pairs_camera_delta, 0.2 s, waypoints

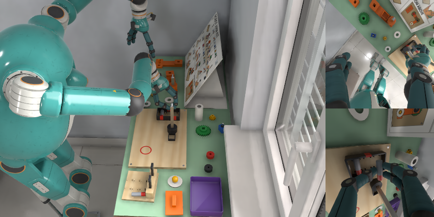R 34 -11 1631, 48 76 44, 88 -37 -31, 10, tips 0 -14 145, 12 13 146, -12 13 146. L -90 -259 1631, 2 76 65, 65 48 -59, 126, tips 0 75 145, 12 -74 147, -12 -74 147. Base. Camera 1114, -3 -76 -65

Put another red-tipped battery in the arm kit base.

R: position x=+12 y=+7 z=+7 rotation rx=-0.7 ry=+1.2 rz=-1.8 grip=-10 thumb thumb_x=+0 thumb_y=+8 thumb_z=-3 index index_x=+0 index_y=-6 index_z=-2 middle middle_x=+0 middle_y=-6 middle_z=-2 | L: position x=+0 y=+0 z=+0 index index_x=+0 index_y=+0 index_z=+0 middle middle_x=+0 middle_y=+0 middle_z=+0 | base forward=+0 left=+0 turn_left=+0.0
